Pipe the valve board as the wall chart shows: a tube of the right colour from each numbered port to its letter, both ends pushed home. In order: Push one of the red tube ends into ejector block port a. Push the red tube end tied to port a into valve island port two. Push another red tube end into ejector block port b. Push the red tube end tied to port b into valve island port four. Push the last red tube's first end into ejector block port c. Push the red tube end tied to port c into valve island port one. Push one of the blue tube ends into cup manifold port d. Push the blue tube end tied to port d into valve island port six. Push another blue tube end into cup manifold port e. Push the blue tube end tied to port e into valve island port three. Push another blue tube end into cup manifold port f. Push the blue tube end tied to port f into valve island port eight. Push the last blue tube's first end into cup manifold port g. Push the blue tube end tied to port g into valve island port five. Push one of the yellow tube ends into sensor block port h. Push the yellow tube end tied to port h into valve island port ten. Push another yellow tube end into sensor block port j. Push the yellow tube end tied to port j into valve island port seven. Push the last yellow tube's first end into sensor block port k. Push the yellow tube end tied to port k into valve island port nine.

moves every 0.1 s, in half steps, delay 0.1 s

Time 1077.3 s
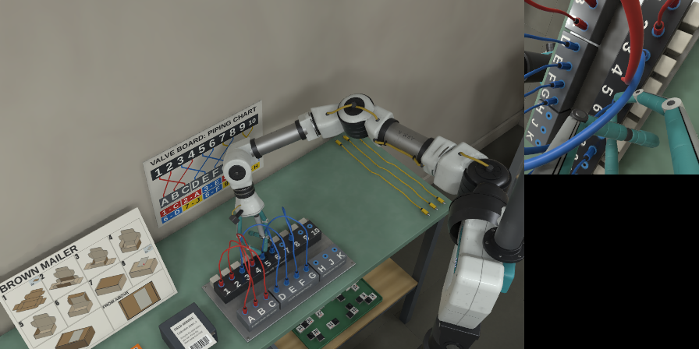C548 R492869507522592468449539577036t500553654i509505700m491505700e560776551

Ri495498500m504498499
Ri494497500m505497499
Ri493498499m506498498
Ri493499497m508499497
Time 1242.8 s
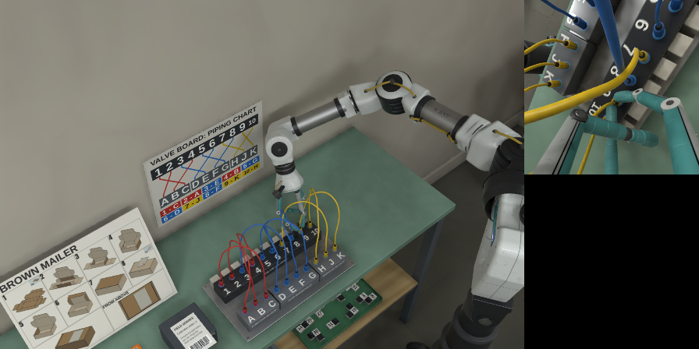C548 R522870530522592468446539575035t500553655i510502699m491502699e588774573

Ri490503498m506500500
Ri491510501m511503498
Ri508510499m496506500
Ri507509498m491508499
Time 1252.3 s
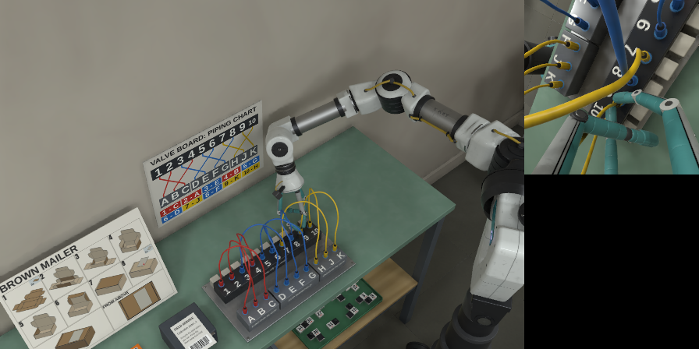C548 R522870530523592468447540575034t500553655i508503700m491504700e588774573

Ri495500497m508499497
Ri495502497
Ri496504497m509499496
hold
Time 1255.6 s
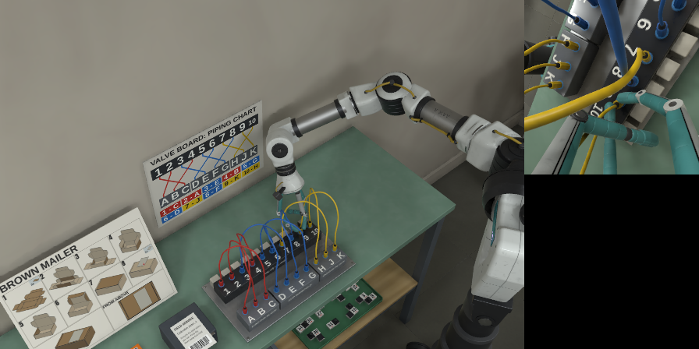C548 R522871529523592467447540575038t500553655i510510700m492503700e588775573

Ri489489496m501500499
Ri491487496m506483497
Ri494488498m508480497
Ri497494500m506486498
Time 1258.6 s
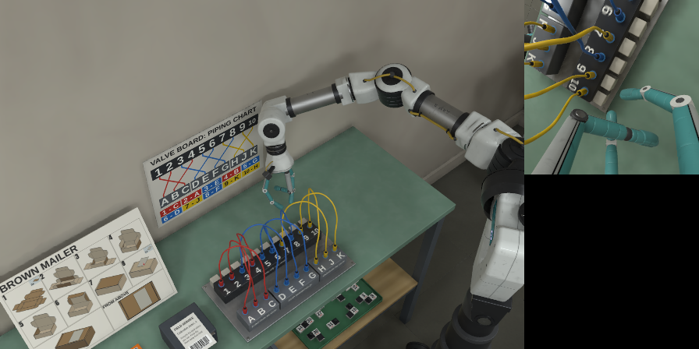C548 R512861544516596477445528578049t500553655i518510699m483510699e586767572

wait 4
R502498496
hold
hold
B502502500
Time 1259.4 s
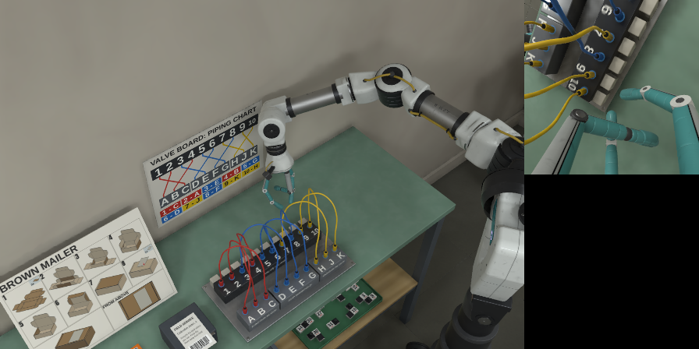C548 R512861544516596477445528578049t500553655i518510699m483510699e586767572

B507510500
B515522500
B522535500
B528544500
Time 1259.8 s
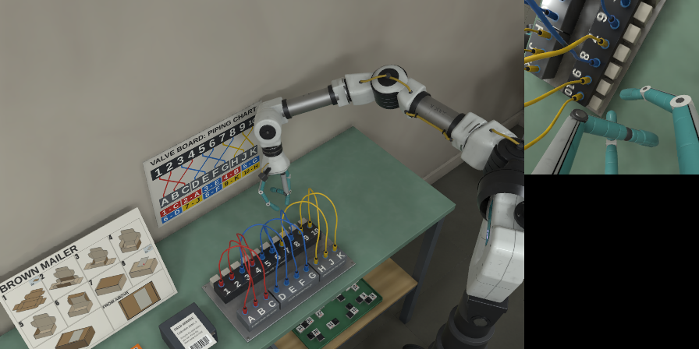C548 R507861541516596477445528578049t500553655i518510699m483510699e582767569

B533551500
B535554500
B535553500
B533549500
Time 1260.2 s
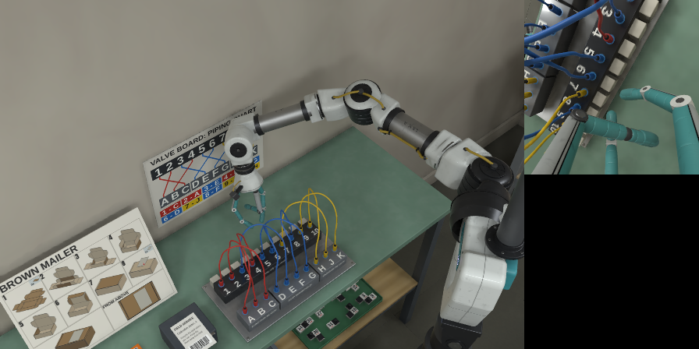C548 R487861523516596478445528578049t500553655i518510699m483510699e563767553

B530543500
B524535500
B516524501
B508512501
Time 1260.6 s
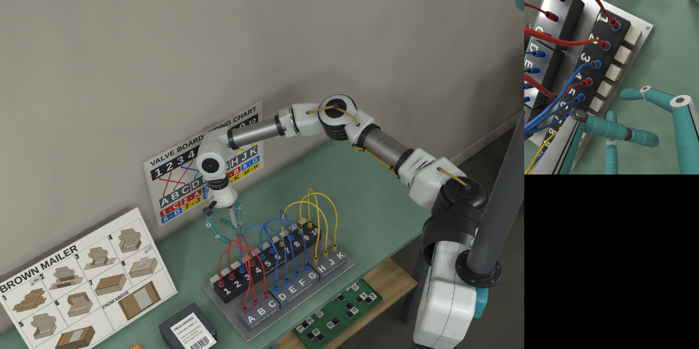C548 R469861511517596478445528579049t500553655i518510699m483510699e544767539

hold
hold
hold
hold
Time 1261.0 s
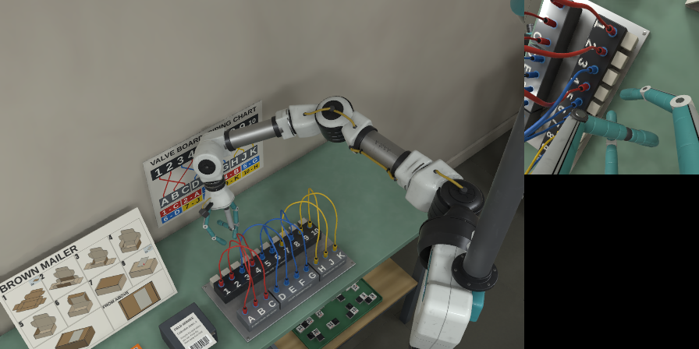C548 R469861511516596477445528578049t500553655i518510699m483510699e544767539

hold
hold
hold
hold
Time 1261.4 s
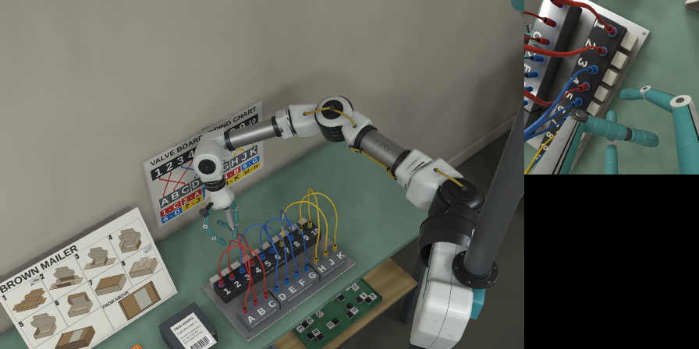C548 R469861510516596477444528578049t500553655i518510699m483510699e543767538

hold
R494500487499500498500
R483504475495498496500
R471510457491496494500
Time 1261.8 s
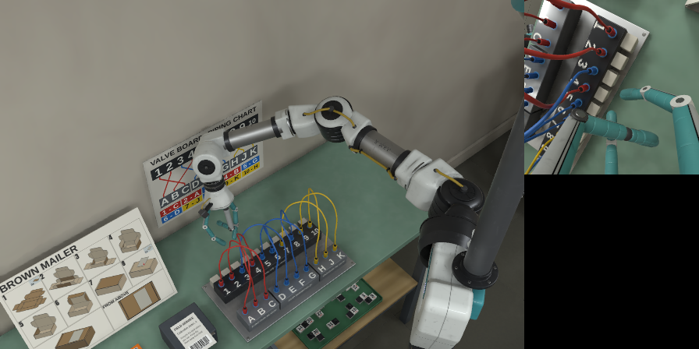C548 R468861510517596477445528578049t500553655i518510699m483510699e543767538

R466514448488496493500
R472520444488498493500
R486520442490498492500
R503522450
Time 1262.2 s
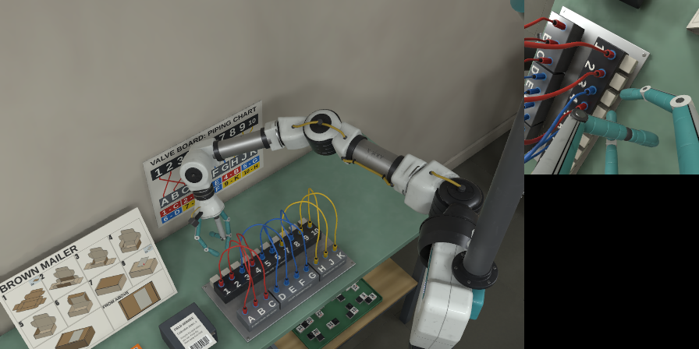C548 R463864501521593471445536575049t500553655i518510699m483510699e536772531

R515520457496500498500
R518516469497500499500
R518510476
R512506485
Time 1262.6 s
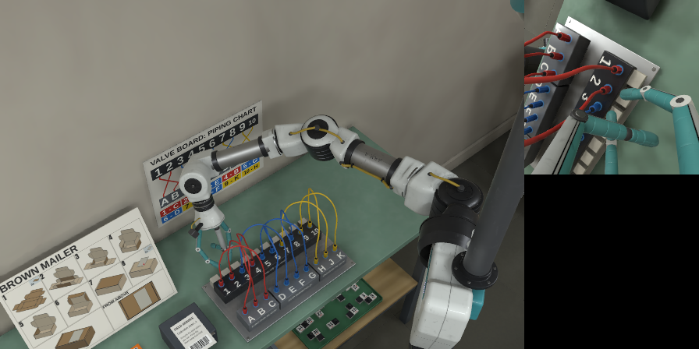C548 R466867494523592469445539574049t500553655i518510699m483510699e534776530

hold
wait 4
R502496496
R501496494
hold
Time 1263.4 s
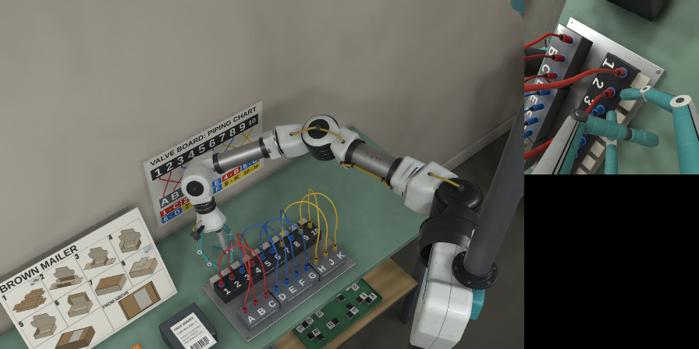C548 R466868493523592469445539574049t500553655i518510699m483510699e535776530

hold
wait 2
R507500493
R511504488
R516506485
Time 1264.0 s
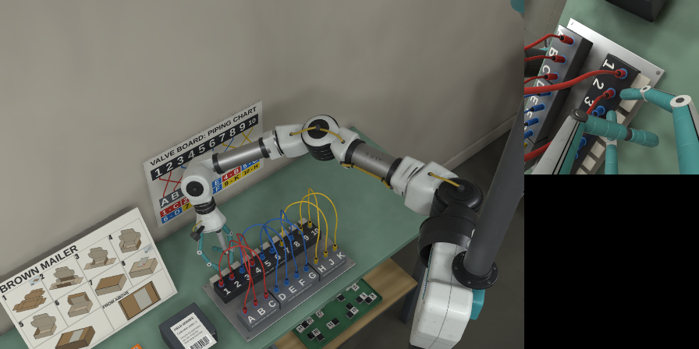C548 R466868493523592469445539574049t500553655i518510699m483510699e535776530

R515506483
R515506483
R513506484
hold
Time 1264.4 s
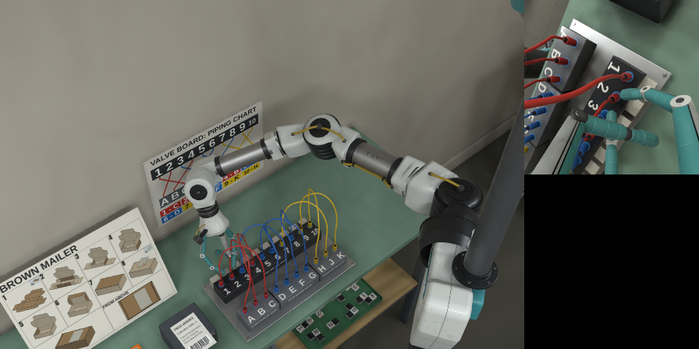C548 R468869491523592469445539574049t500553655i518510699m483510699e536776531

hold
hold
hold
Ri490494500m510495500
hold
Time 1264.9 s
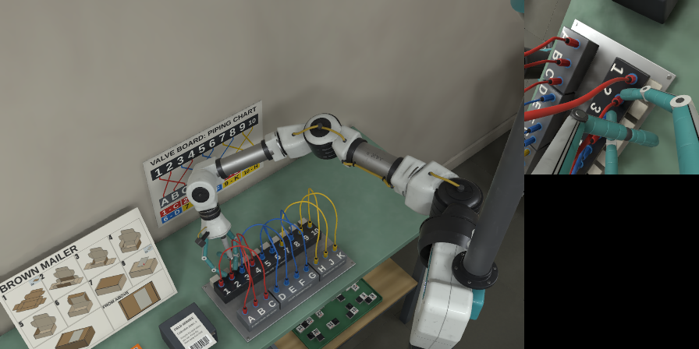C548 R469870490523592469445539574049t500553655i517510699m483510699e536776531

hold
hold
Ri498500500m502498500
Ri497500500m503497500
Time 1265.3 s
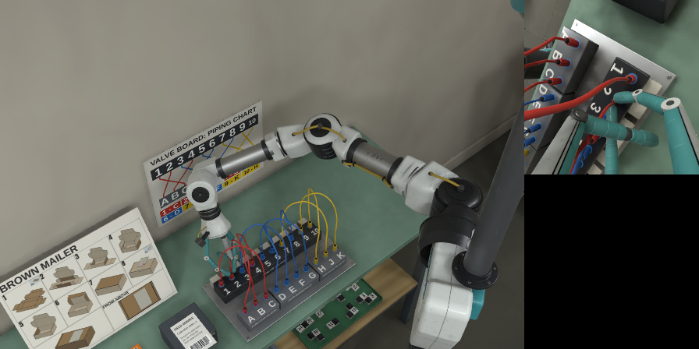C548 R469870490523592469445539574036t500553655i509504700m491505700e536776531

Ri496499499m504496499
Ri495499499m505497498
Ri494500498m506497497
Ri492500498m507498497
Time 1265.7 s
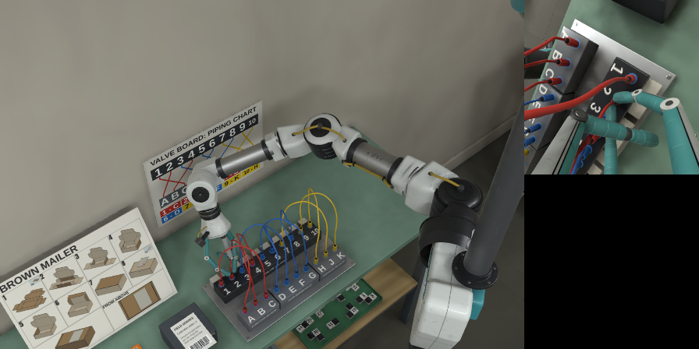C548 R469870490523592469445539574035t500553655i508504700m491503700e536776531

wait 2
R502502496
R502506496
R504508495
R502508496
R503508498i499501499m503504500
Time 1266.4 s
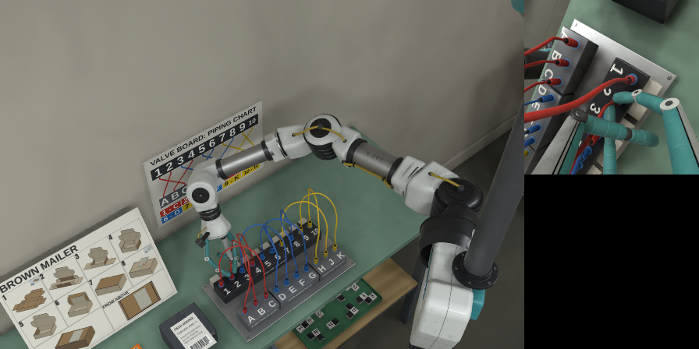C548 R469871489523592469445539574035t500553655i508504700m491502699e536776531

R503508498i498501499m504507500
R503510498i497503499m506509500
R502510499i496504500m507511500
Ri495504501m508512501
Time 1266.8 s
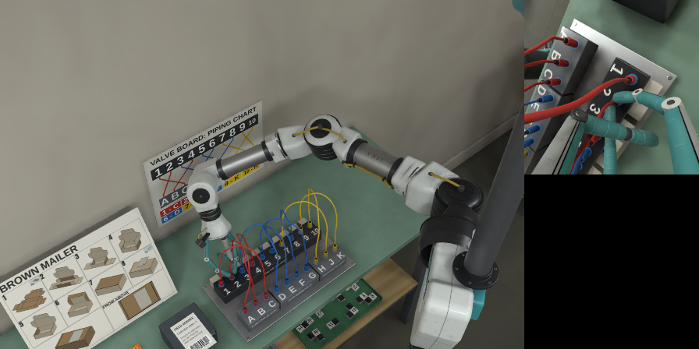C548 R470871489523592468445539574035t500553655i509504699m491503699e536777531

Ri493504502m509513501
hold
hold
Ri499500499m502500499
Ri498500497m503500497
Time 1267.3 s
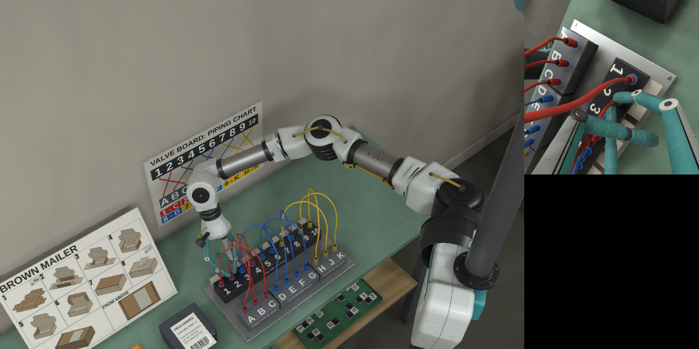C548 R469871489523592468445539574035t500553655i508504701m491504701e536777531

R503508498i498500496m504501496
R504498495i496503498m506505498
R506492494i495505500m507507500
R504492495i493506502m508509502
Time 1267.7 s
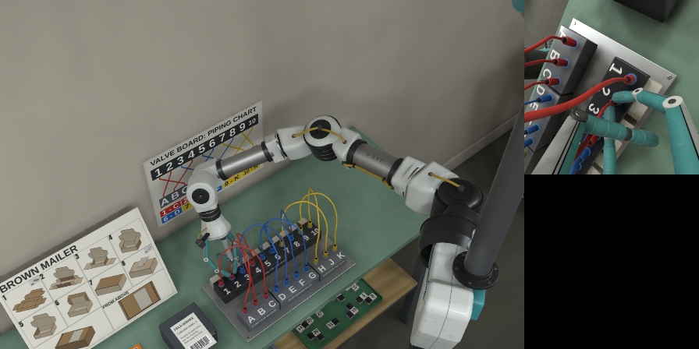C548 R470871490523592469445539574035t500553655i509503697m491502697e536777531

hold
hold
hold
hold
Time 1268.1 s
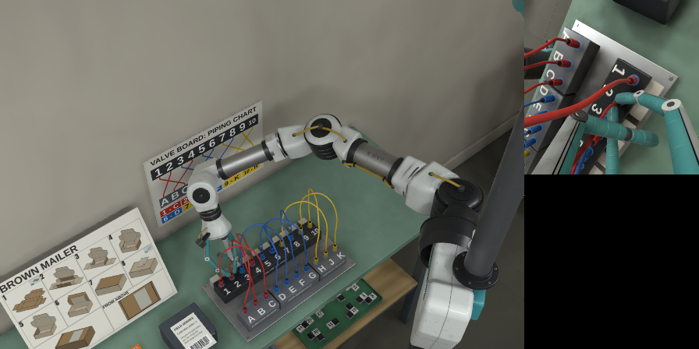C548 R470870489524592469445539574037t500553655i509507700m491507701e536776532

Ri510506500m490506500
Ri512507500m488507500
Ri512507499m488507499
Ri505501500m494502500
Ri499498500m501498500
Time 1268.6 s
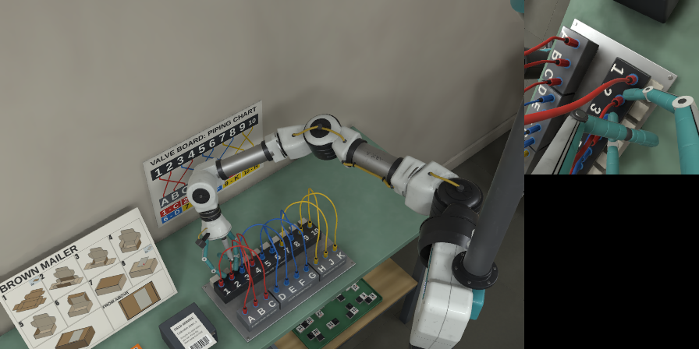C548 R470871489524592469445539574055t500553655i521514700m480514700e536777531

Ri497496500m503497500
Rm503497499
hold
hold
R492484510
